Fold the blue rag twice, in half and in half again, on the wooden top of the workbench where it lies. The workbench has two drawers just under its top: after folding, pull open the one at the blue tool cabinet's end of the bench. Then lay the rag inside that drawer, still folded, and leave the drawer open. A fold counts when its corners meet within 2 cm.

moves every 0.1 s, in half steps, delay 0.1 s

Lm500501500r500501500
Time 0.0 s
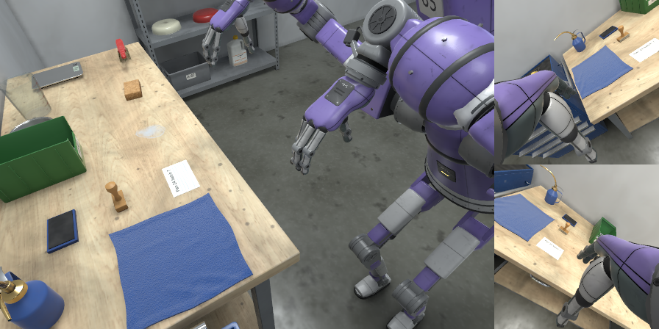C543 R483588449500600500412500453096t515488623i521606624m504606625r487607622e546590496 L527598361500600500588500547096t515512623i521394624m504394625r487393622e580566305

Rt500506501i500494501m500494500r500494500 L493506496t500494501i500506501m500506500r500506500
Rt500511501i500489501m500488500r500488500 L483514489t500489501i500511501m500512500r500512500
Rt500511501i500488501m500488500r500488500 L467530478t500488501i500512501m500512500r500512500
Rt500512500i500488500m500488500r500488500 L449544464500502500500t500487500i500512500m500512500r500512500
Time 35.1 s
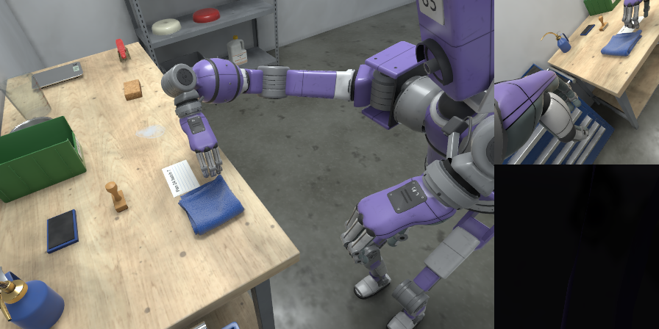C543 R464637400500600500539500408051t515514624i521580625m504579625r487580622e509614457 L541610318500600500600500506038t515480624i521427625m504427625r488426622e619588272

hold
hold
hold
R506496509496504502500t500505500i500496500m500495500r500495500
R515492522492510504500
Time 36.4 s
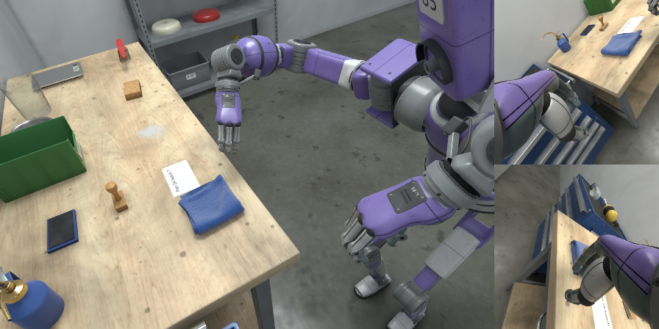C543 R479635415483598488504488401036t515522624i521574626m504573625r487574622e534612492 L541610318500600500600500506038t515480624i521427625m504427625r488426622e619588272

R530544527488536507500t500499500
R524546525488534507500
R517546525486532510500
R511542524485530512500
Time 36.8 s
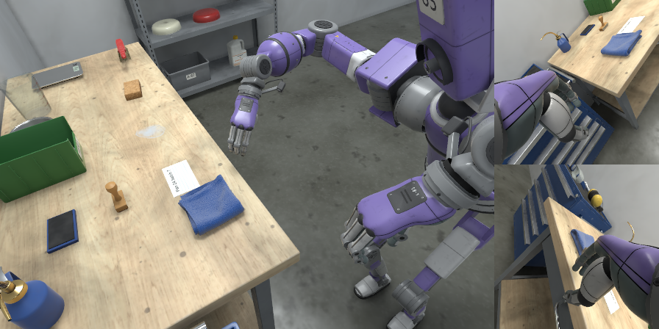C543 R485644421474596486480481404038t515521624i521574626m504573625r487574622e552604502 L541610318500600500600500506038t515480624i521427625m504427625r488426622e619588272

R507540526482530512500
R504536527478528515500
R500530526477526516500
R494528527475524517500
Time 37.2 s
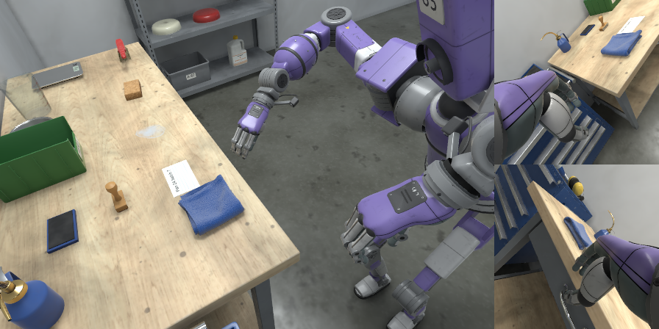C543 R486652426462591481463466414038t515521624i521574626m504573625r487574622e564598505 L541610318500600500600500506038t515480624i521427625m504427625r488426622e619588272

R491526528475520517500e528532512
R487524530473518518500e524542511
R487526530471514519500e504518505
R490528529469512518500e487506498
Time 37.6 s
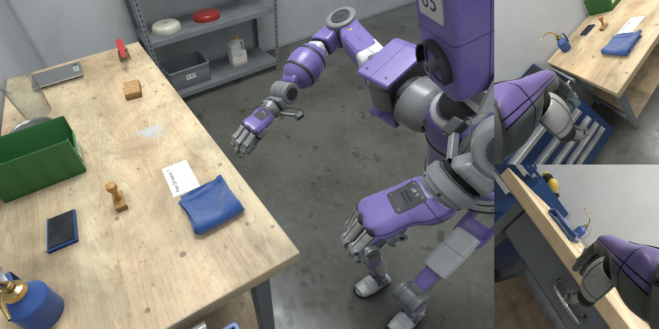C543 R484657431447580472456446428038t515521624i521574626m504573625r487574622e569601507 L541610318500600500600500506038t515480624i521427625m504427625r488426622e619588272

R490532527468510515500e478516497
R487536527468510515500
R485536523468508515500
R482542519466506516500
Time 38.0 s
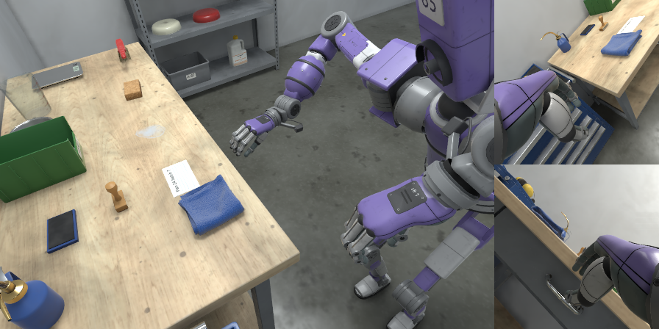C543 R481663437436565460458426447038t515521624i521574626m504573625r487574622e565604507 L541610318500600500600500506038t515480624i521427625m504427625r488426622e618588272

R480546513467506514500
R477546509468506512500
R481536504476504508500
R486524500484504506500
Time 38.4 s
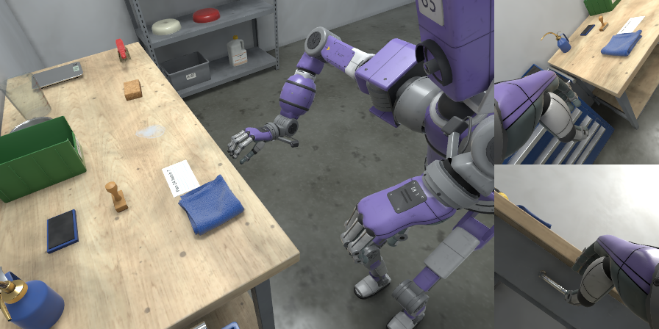C543 R477672440428547448465412468038t515521624i521574626m504573625r487574622e551613502 L541610318500600500600500506038t515480624i521427625m504427625r488426622e619588272

R491510499
R497504501497502501500
R500500500
R500500500
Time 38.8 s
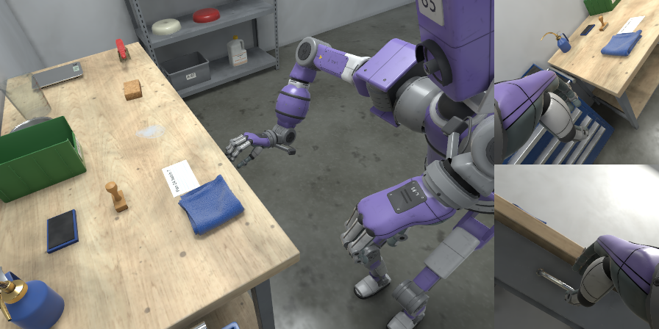C543 R475675440426541446467409476038t515521624i521574626m504573625r487574622e545617499 L541610318500600500600500506038t515480624i521427625m504427625r488426622e618588272

hold
R495500497
R490502493
R482506488
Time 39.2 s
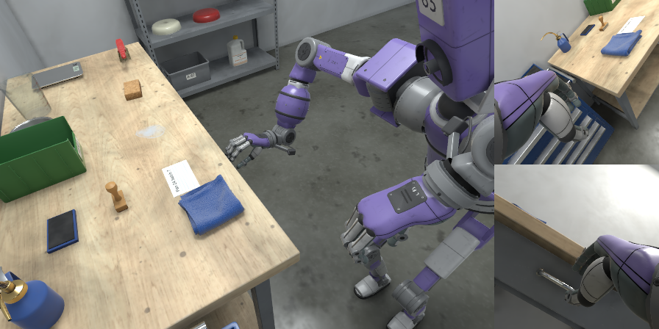C543 R474675439426541446467409476038t515521624i521574626m504573625r487574622e545617499 L541610318500600500600500506038t515480624i521427625m504427625r488426622e618588272

R474508485
R470508480
R468508479
R468508479
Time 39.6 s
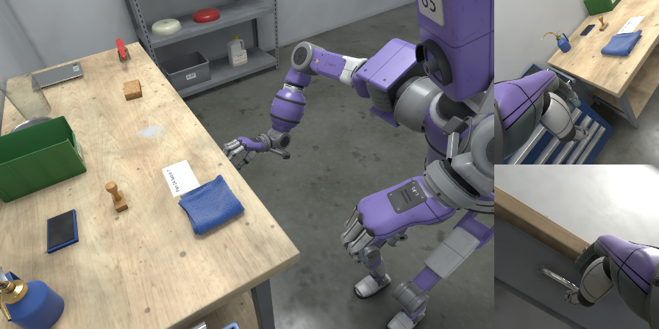C543 R469676436427541446467409476038t515521624i521574626m504573625r487574622e541619497 L541610318500600500600500506038t515480624i521427625m504427625r488426622e618588272

R468508479
R469508482
R466504480m500503501
R463504476501500498500m499504501
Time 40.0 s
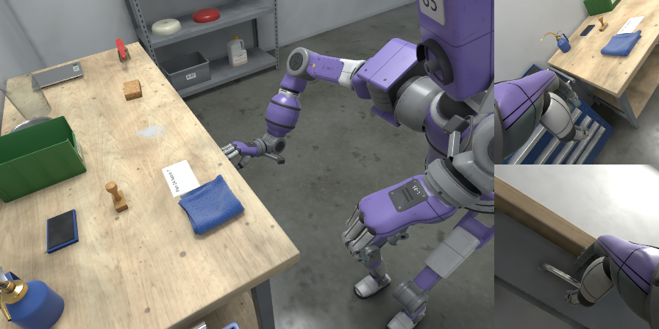C543 R465678433425539446469408477037t515521624i521574626m505571625r487574622e537622493 L541610318500600500600500506038t515480624i521427625m504427625r488426622e618588272

R463502473t500502500i500496500m499500501r500497500
R483496489t500505500i500494500m500496500r500495500
Ri500494500r500495500
Rt500504500i500494500m500495500r500495500
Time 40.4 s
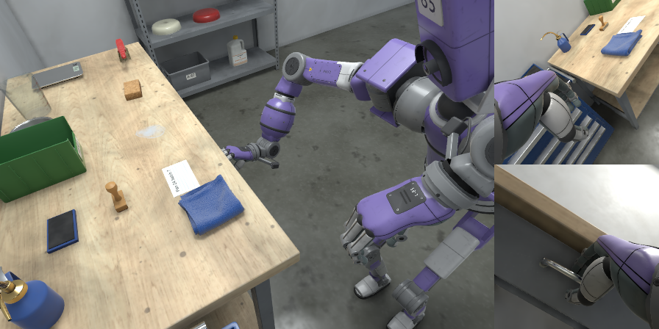C543 R459679430426540446468408477029t515524624i521569626m504565625r487570622e534624490 L541610318500600500600500506038t515480624i521427625m504427625r488426622e618588272

Rt500504500i500494499m500496500r500495500
Rt500504500i500494499m500496500r500495500
Rt500504500i500495500m500495500r500495500
Rt500504500m500496500r500495500
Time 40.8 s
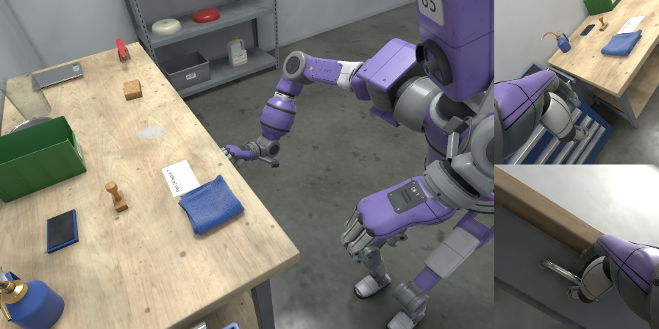C543 R459679430426540446468408476017t515528624i521561625m504560625r487564622e534624491 L541610318500600500600500506038t515480624i521427625m504427625r488426622e618588272

Rt500504500i500496500m500496500r500495500
Rt500504500i500495500m500495500r500495500
Rt500504500i500495500r500495500
Rt500505500i500495500m500496500r500495500
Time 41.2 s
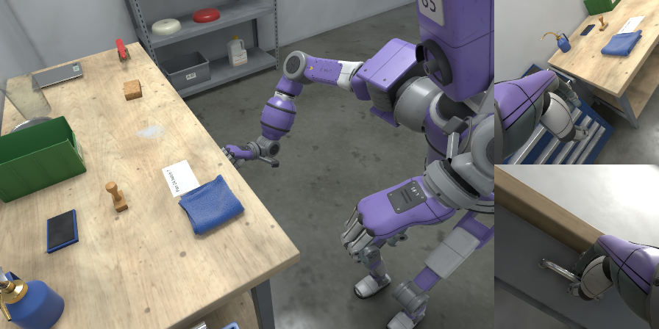C543 R459679430426540446467409476007t516533624i521556626m504554625r487557622e534624491 L541610318500600500600500506038t515480624i521427625m504427625r488426622e618588272

Rt499505500i500495500m500497500r500495500
Rt499505500r500496500
Rt501509497i500495498m500498499r500494500
Rt503522490i499489494m500495497
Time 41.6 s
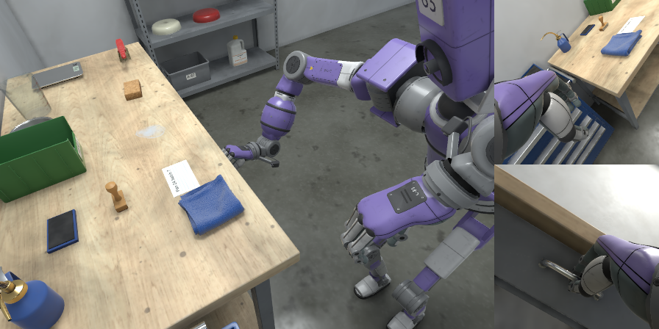C543 R460679430426541446467409476000t515537625i521551626m504550625r487551622e534624491 L541610318500600500600500506038t515480624i521427625m504427625r488426622e618588272

Rt505534481i498482489m501491494
Rt505535479i498481489m501492495
Rt505534480i498480490m500493496
hold
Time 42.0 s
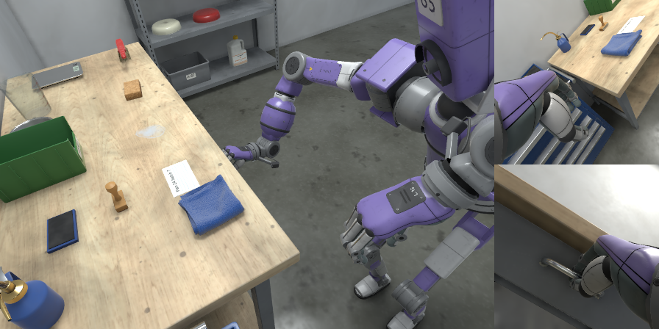C543 R459680430426541446467409476000t515542622i521549624m505546622r487547622e534624491 L540610318500600500600500506038t515480624i521427625m504427625r488426622e618588272

R508494503
R516494508t506535480i498479489m502494498
R532494517
R552494527i498478488m501494496r502494497
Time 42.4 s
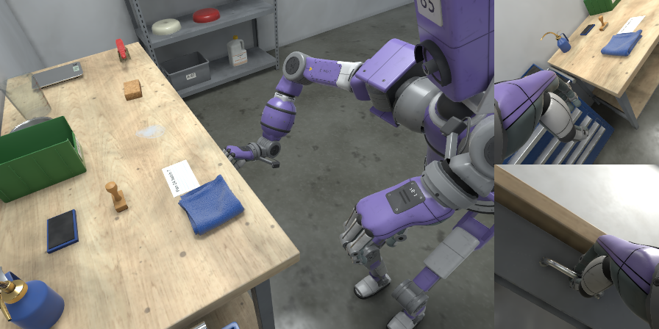C543 R460680430426540446467408477000t515542623i521550625m506545623r487548622e534624491 L540610317500600500600500506038t515480624i521427625m504427625r488426622e618588272

R574494540m499493495
R586494545
R587494546r500497498
R586494545t506536479m502495497
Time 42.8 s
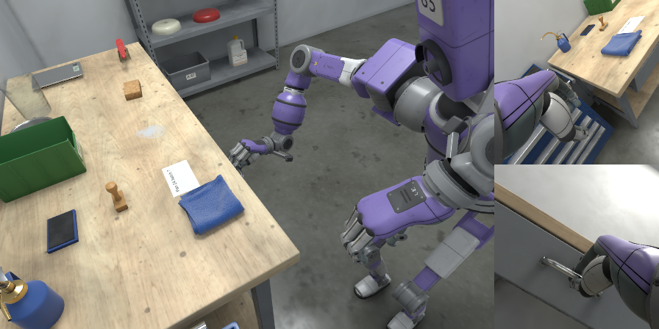C543 R474680438426541446467409476000t515542623i521549624m504543622r488546621e540620496 L541610318500600500600500506038t515480624i521427625m504427625r488426622e618588272

R586494545
R587494546
R586494545
R584494543
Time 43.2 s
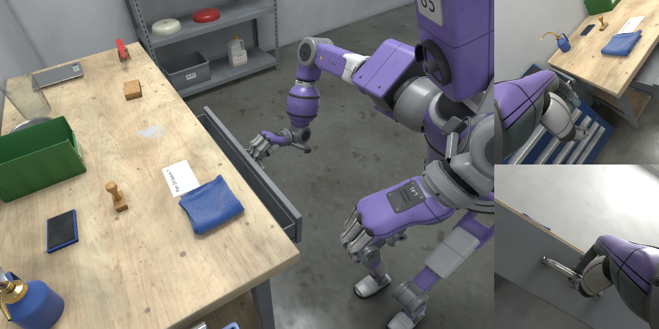C543 R491680447426540446467409476000t515542623i521549624m504543622r487546621e547616500 L541610318500600500600500506038t515480624i521427625m504427625r488426622e618588272

R586494545
R586494545t507536479i498478489r501498499
R584494543
R579494540
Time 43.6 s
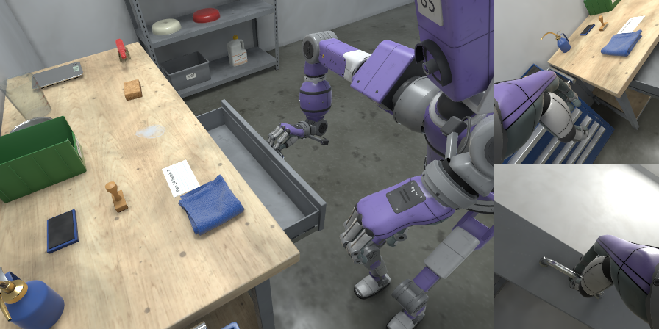C543 R508679456426540446467409476000t515541623i521549625m504543622r488546621e551612502 L540610318500600500600500506038t515480624i521427625m504427625r488426622e618588272

R569494536i498477488e497496498 Le500498500
R558494529r500499499e493498496
R538496518i498478488r500499500
R524496511t505529485i498483491m501496498
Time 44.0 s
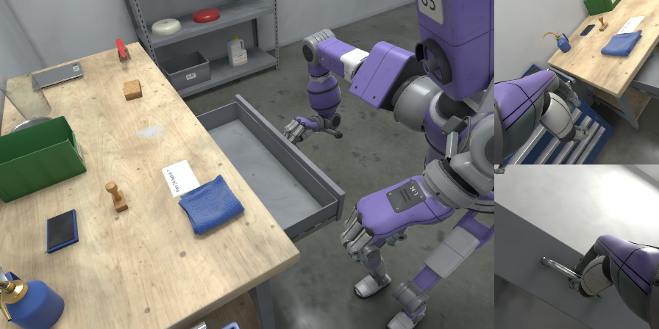C543 R521679463426540446467409476000t515541623i521549625m504543622r488546621e550612502 L540610318500600500600500506038t515480624i521427625m504427625r488426622e619588272

Rt502510496i499494497m500499499r500499500
R506496502t500499500i499501500m500501500r500500499
Rt500499500i500502500r500501500
Rt500499500i500502500m500502500r500502500
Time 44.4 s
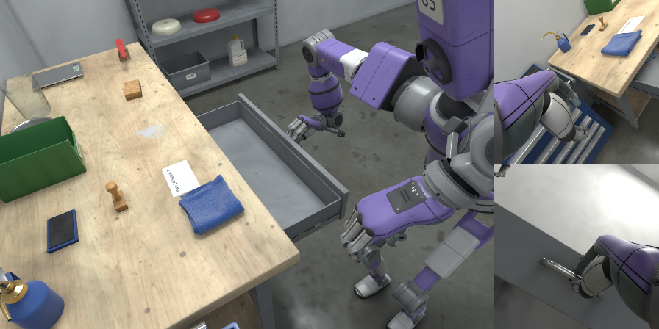C543 R523679464426540446468408477000t515538624i520550625m503544622r488546621e550613502 L541610318500600500600500506038t515480624i521427625m504427625r488426622e619588272

Rt500500499i500503500m500503499r500503500
Rt500497500i500507501m499509501r500508500
Rt501489500i500513501m498517502r500515500
Rt501481500i500516500m500518502r500519501
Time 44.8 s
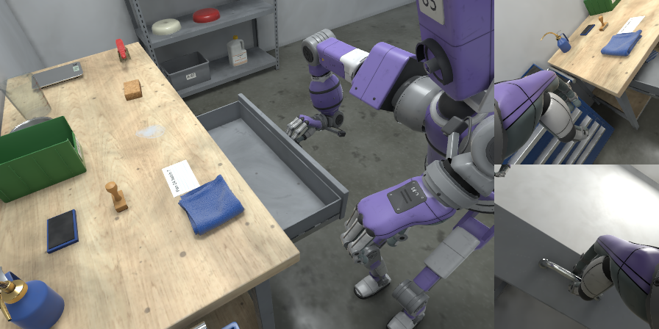C543 R523679464426540446468408476001t514535624i521554625m503549622r488550621e550613502 L541610318500600500600500506038t515480624i521427625m504427625r488426622e619588272

Rt500485500i500515500m500515501
Rt500494500m500512501
Rt500501500m501507501r500506500
Rt500502501
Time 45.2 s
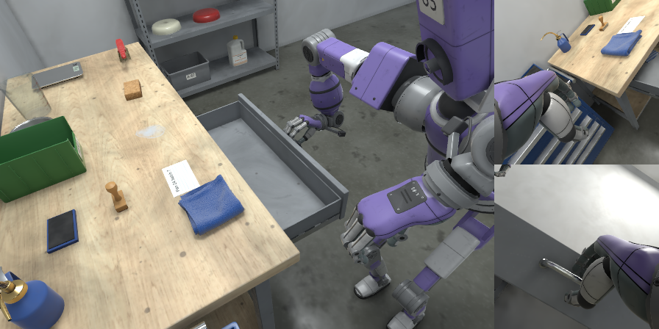C543 R523679464426540446467409476038t515519624i521573625m502571624r488569622e550612502 L541610318500600500600500506038t515480624i521427625m504427625r488426622e619588272

Rm501501501
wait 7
R498500499
R500498500
R508496506
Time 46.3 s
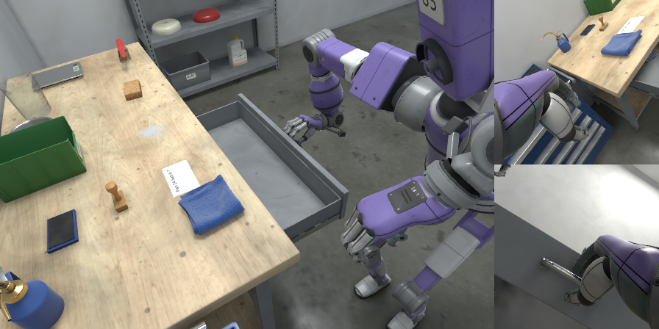C543 R523679464426541446467409476038t515520625i521573625m504573625r488573622e550612502 L541610318500600500600500506038t515480624i521427625m504427625r488426622e619588272

R518492512
R527486520
R536482526
R532484524e513488506
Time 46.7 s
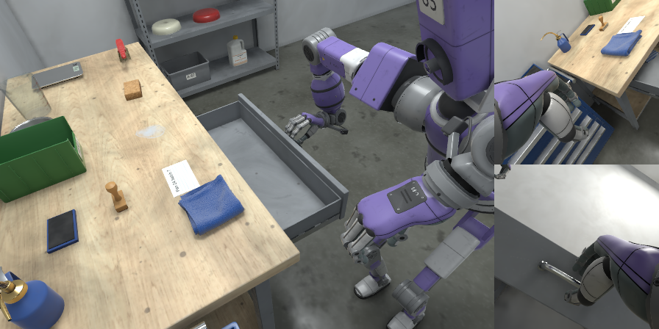C543 R526678466426541446467409476038t515520625i521573625m504573625r488573622e551611502 L541610318500600500600500506038t515480624i521427625m504427625r488426622e619588272

R524488518e521490509
R512494508e519494508
hold
hold
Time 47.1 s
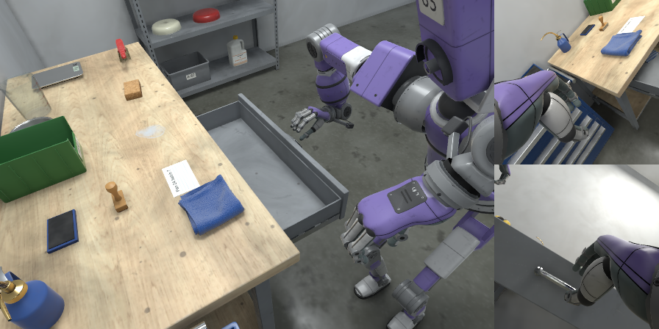C543 R532675470426540446467409476038t515520625i521573625m504573625r488573622e554609503 L541610318500600500600500506038t515480624i521427625m504427625r488426622e618588272

hold
R491484499502500501500t500498500i500502500m500502500r500502500
R479462498502498504500t500494500i500506500m500506500r500506500
R464436496504496508500r500506500
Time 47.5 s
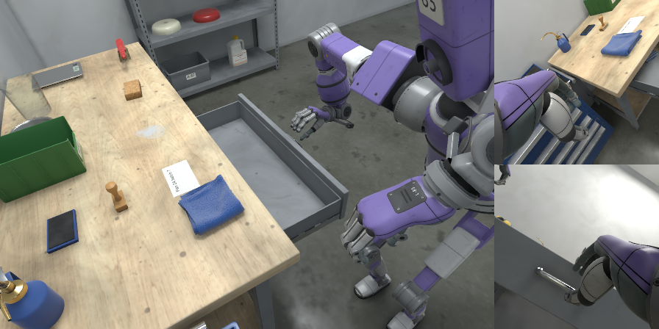C543 R531674470426540446468409476039t515520625i521574625m504574625r488574622e555608504 L541610318500600500600500506038t515480624i521427625m504427625r488426622e618588272

R452416490506496509500
R442408476509494508500
R436414463513490506500
R433424449517488504500
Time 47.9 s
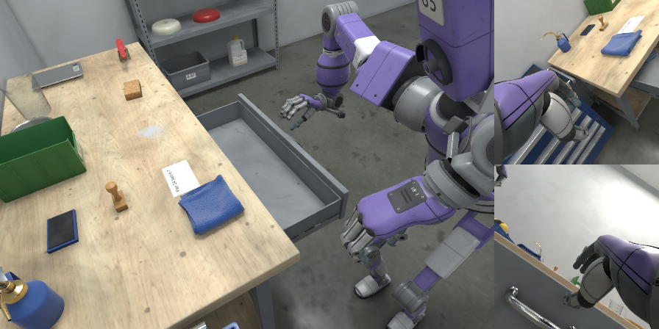C543 R522658467426539446473408470049t515515625i521579625m504579625r487580622e566590504 L541610318500600500600500506038t515480624i521427625m504427625r488426622e618588272

R432432436518488502500
R431444423522488500500
R429454415524488497500
R431466409526490493500
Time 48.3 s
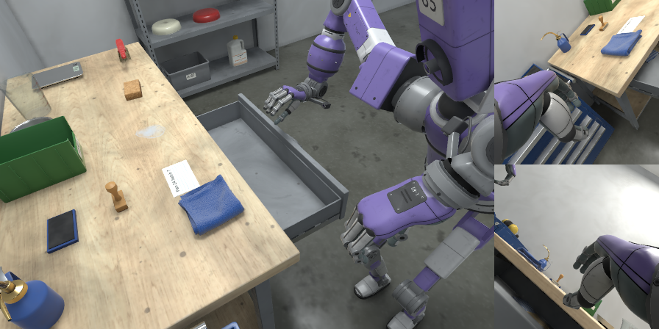C543 R507644455430546445477413456050t515515625i521579625m504579625r487580622e571576499 L541610318500600500600500506038t515480624i521427625m504427625r488426622e618588272

R435478407529492493500
R435486402530494491500
R435492399531496489500
R438496402532494488500
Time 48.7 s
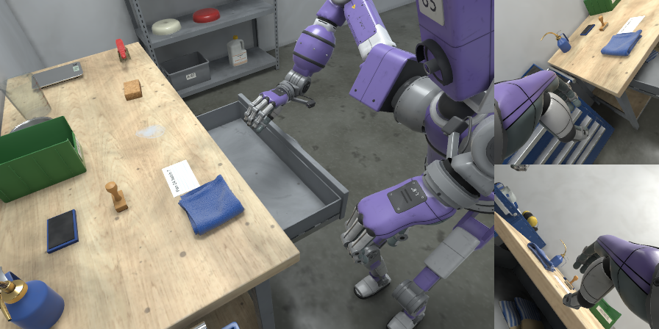C543 R493639435437561452476426438050t515515625i521579625m504579625r487580622e568571496 L541610318500600500600500506038t515480624i521427625m504427625r488426622e618588272

R443498405535492487500e448526499
R447494410533488486500
R449488421530486487500
R453484438525484488500
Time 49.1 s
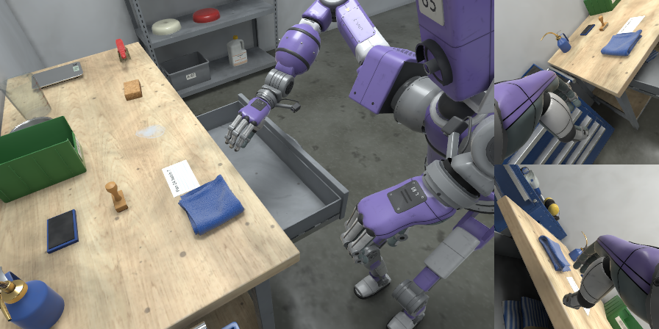C543 R481639416446577465474446420050t515515625i521579625m504579625r487580622e557575495 L541610318500600500600500506038t515480624i521427625m504427625r488426622e618588272

R459484446519480489500
R468484447518474488500e441404368
R470482447515470488500e449436378
R470482451513468487500e453466397
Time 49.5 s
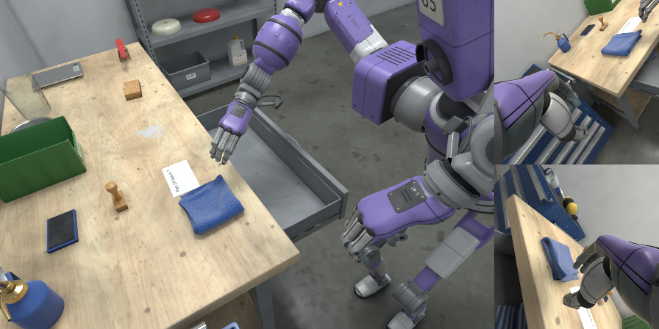C543 R474637405456585472481460410050t515515625i521579625m504579625r487580622e544560474 L541610318500600500600500506038t515480624i521427625m504427625r488426622e618588272

R472484455512466489500e453490419
R471486457510464488500e452508435
R473490461509464489500e449524450
R474494463509466489500e448534456
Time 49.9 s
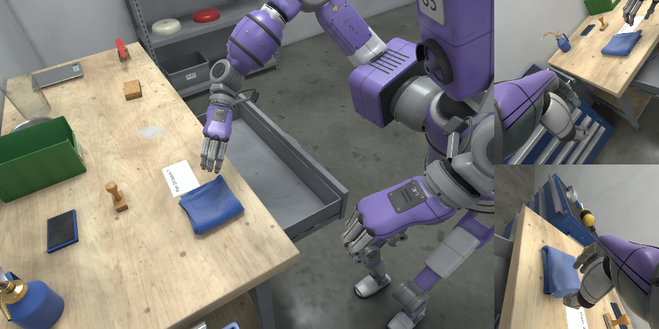C543 R468633394472592472504472404050t515515625i521579625m504579625r487580622e534556455 L541610317500600500600500506038t515480624i521427625m504427625r488426622e618588272

R474496463509466489500e444544458
R474502466510466488500e441556459
R474508471510466485500e441568459
R474512478510468485500e440580460
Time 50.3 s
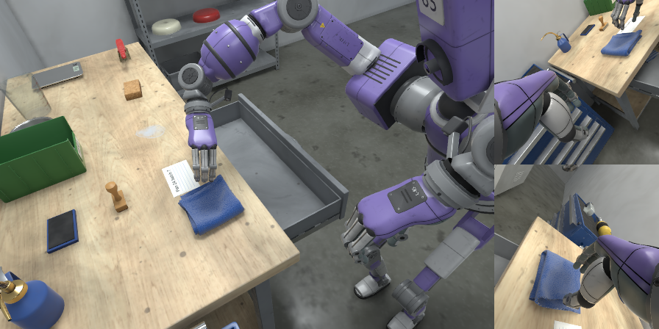C543 R464632387486595473524477406050t515515625i521579625m504579625r487580622e522565446 L541610318500600500600500506038t515480624i521427625m504427625r488426622e618588272

R476516486513470484500e442594457
R479518491513476487500e447600460
R486516496510482488500e465590465
R491510503506492492500e478562478
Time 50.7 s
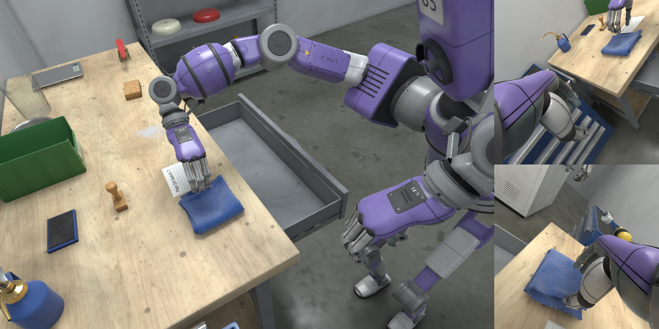C543 R459636383504598482544482412050t515515625i521579625m504579625r487580622e510584437 L541610317500600500600500506038t515480624i521427625m504427625r488426622e618588272

R495504504502498497500
hold
hold
hold
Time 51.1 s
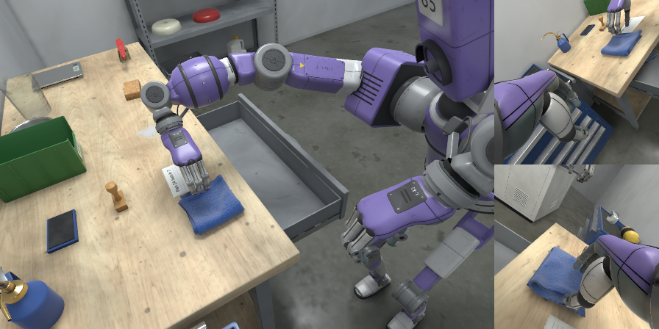C543 R458637384508599485547483413050t515515625i521579625m504579625r487580622e507592434 L541610318500600500600500506038t515480624i521427625m504427625r488426622e618588272

hold
R500514500
R500526500
R499536502
